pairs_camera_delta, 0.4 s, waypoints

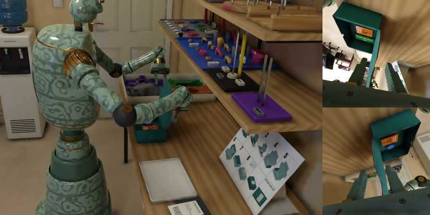R 58 16 1660, -16 30 94, -99 -5 -15, 40. L -1 -142 1981, 6 93 -37, 98 3 21, 40. Base. Camera 1689, 4 -90 -43

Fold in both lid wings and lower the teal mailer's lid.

R: position x=-10 y=+16 z=+52 rotation rx=+0.0 ry=-0.2 rz=+0.5 | L: position x=+2 y=+51 z=-20 rotation rx=+0.1 ry=-0.7 rz=-0.3 | base forward=+0 left=+0 turn_left=+0.0
